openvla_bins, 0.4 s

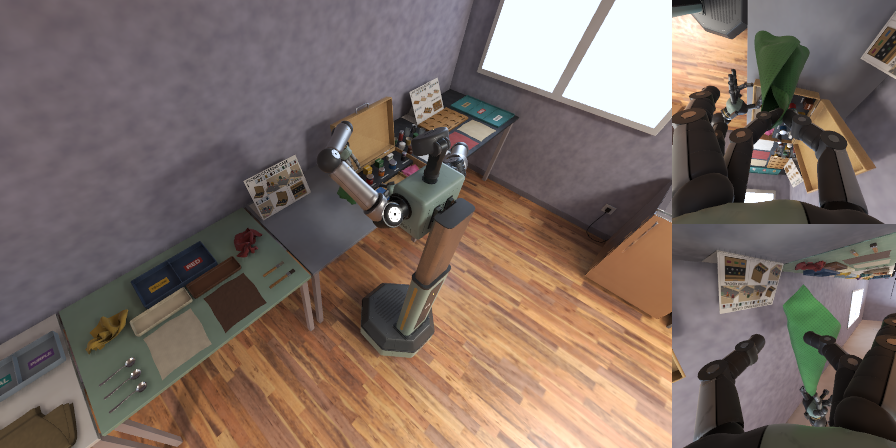R 246 -207 2001, -98 15 11, 5 76 -65, 45, tips 0 -32 145, 23 103 129, 0 31 147, -23 102 129. L 53 -332 1737, 16 47 87, -79 -47 40, 0, tips 0 7 144, 23 -77 145, 0 -6 148, -23 -78 145. Base. Camera 1618, -1 -65 -76

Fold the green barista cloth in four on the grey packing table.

128 128 128 128 128 128 92 128 128 128 128 128 128 128 128 128 128 128 128 128 128 128 128 128 128 0 128 128 128 128 128 128 128 128 128 128 128 128 128 128 128
